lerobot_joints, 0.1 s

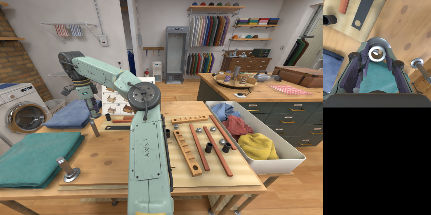R joints 20 119 -90 64 -64 103 -54, 792 162 197, 0 0 -100, -98 -20 1, 32. Torso joints 618. Base. Camera 241 -28 510, 81 -26 -52, -31 -95 0
{"j1.pos": 19.6, "j2.pos": 118.8, "j3.pos": -89.5, "j4.pos": 64.1, "j5.pos": -63.8, "j6.pos": 102.8, "j7.pos": -54.3, "grip.pos": 27, "t1.pos": 617.9, "forward.pos": 0.0, "left.pos": 0.0, "turn_left.pos": 0.0}

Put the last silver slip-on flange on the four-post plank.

{"j1.pos": 16.4, "j2.pos": 118.2, "j3.pos": -90.3, "j4.pos": 62.8, "j5.pos": -64.4, "j6.pos": 102.3, "j7.pos": -52.6, "grip.pos": 0, "t1.pos": 617.9, "forward.pos": 0.0, "left.pos": 0.0, "turn_left.pos": 0.0}
